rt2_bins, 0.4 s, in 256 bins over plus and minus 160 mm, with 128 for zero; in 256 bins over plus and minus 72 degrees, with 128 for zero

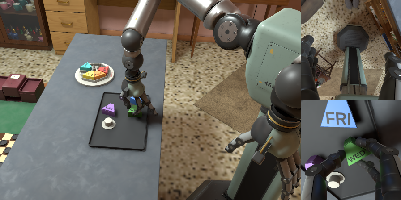R 289 -490 40, 0 0 -100, -33 95 0, 103, tips 0 -18 145, 23 18 147, 0 103 128, -23 17 146. L 406 63 315, 0 0 -100, 0 -100 0, 126, tips 0 76 145, 23 -74 147, 0 -74 147, -23 -74 147. Base. Camera 852 140 836, -54 -51 -67, -71 70 4

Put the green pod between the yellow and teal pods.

0 128 123 163 128 128 125 75 128 128 128 128 128 128 128 128 128 128 128 128 128 128 128 128 128 128 0 128 128 128 128 128 128 128 128 128 128 128 128 128 128 128
